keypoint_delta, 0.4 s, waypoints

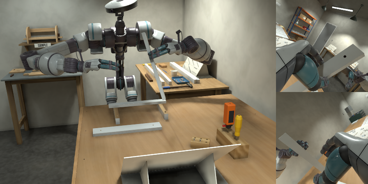R -152 337 1499, 89 28 35, 42 -25 -87, 72, tips 21 12 153, 30 104 155, 6 104 155. L 73 274 1503, -93 36 7, 16 21 97, 38, tips 22 -26 153, 29 -85 154, 5 -85 155. Base. Camera 1496, -1 31 95, 100 3 0

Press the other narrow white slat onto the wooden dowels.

R541498531531445488503470463t500500500i500499500m500499500 L476502536478449455499465481t504457486i500527491m501514495 B500500500
